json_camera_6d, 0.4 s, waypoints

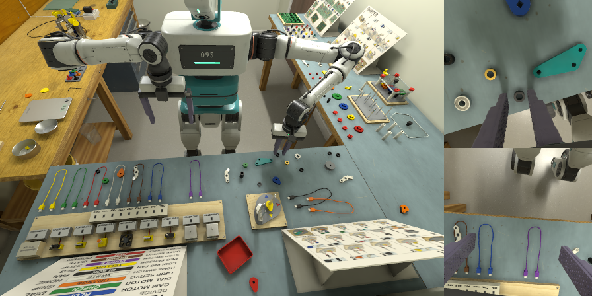R -182 -104 725, -2 59 81, 100 -1 3, 128. L 267 18 926, -2 59 81, -100 -7 3, 30. Base. Camera 782, 2 -59 -81
{"right": {"position": [-0.182, -0.104, 0.725], "rotation": [-0.027, -0.809, 0.588, 0.999, -0.009, 0.034], "gripper": 0.128}, "left": {"position": [0.267, 0.018, 0.926], "rotation": [-0.071, 0.805, -0.589, -0.997, -0.070, 0.026], "gripper": 0.030}, "base": [0.000, 0.000, 0.000]}

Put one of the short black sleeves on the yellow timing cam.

{"right": {"position": [-0.181, -0.104, 0.725], "rotation": [-0.027, -0.809, 0.588, 0.999, -0.009, 0.034], "gripper": 0.128}, "left": {"position": [0.265, 0.026, 0.939], "rotation": [-0.072, 0.805, -0.589, -0.997, -0.070, 0.026], "gripper": 0.030}, "base": [0.000, 0.000, 0.000]}
